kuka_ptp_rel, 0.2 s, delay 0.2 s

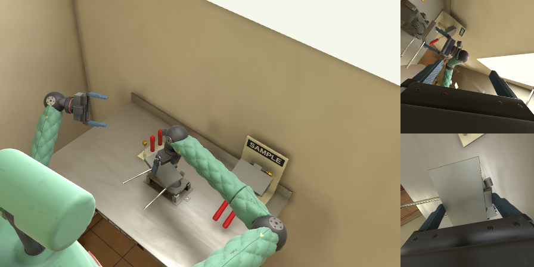R joints 71 15 -84 96 -103 83 2, 701 176 133, -7 19 -98, 97 -23 -11, 107. L joints 9 24 31 113 -72 86 64, 642 460 320, 45 -89 0, 35 18 92, 110. Torso joints 800. Camera -50 -414 1348, 60 35 -72, 59 -80 10

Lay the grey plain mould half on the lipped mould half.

R: PTP_REL {A1 0.73, A2 -0.17, A3 -1.49, A4 0.03, A5 -0.91, A6 1.22, A7 -2.35}
R: GRIP(96.7)
